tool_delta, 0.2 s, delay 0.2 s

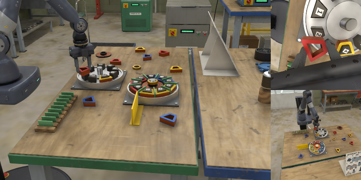R -273 544 1400, 1 100 0, 86 0 51, 52. Base. Camera 641, -1 43 90, 100 3 0

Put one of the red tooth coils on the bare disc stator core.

R524515506499501497492 B500500500
